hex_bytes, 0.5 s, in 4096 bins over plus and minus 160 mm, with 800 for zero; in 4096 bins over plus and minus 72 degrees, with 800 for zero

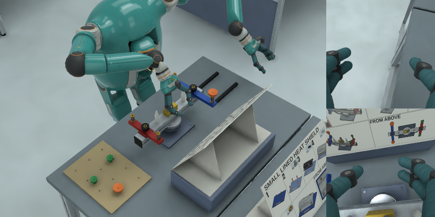R 49 1337 1266, 48 78 -41, -73 9 -68, 53, tips 0 -36 145, 12 35 147, -12 35 147. L 465 1461 1669, 66 67 -34, -46 1 -89, 90, tips 0 54 146, 12 -53 147, -12 -53 146. Base. Camera 1560, -2 73 69, 100 3 0

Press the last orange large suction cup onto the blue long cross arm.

837DBB7C974086D72E925800800800800800800800800800800800800800800800494800800800800800800800800800800800800
